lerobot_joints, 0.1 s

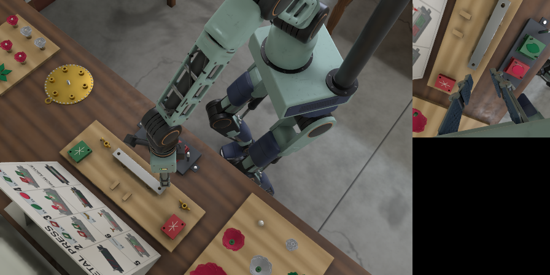R joints -35 36 -10 109 10 36 34, 443 215 854, 0 0 -100, -25 -97 1, 44. Torso joints 355. Base. Camera 517 616 1909, -18 -40 -90, -96 29 6
{"j1.pos": -35.4, "j2.pos": 36.3, "j3.pos": -9.7, "j4.pos": 109.2, "j5.pos": 9.7, "j6.pos": 35.7, "j7.pos": 34.0, "grip.pos": 32, "t1.pos": 354.9, "forward.pos": 0.0, "left.pos": 0.0, "turn_left.pos": 0.0}

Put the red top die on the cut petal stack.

{"j1.pos": -43.3, "j2.pos": 39.4, "j3.pos": -13.6, "j4.pos": 103.3, "j5.pos": 13.2, "j6.pos": 38.8, "j7.pos": 51.1, "grip.pos": 50, "t1.pos": 354.9, "forward.pos": -0.1, "left.pos": 0.1, "turn_left.pos": 0.0}
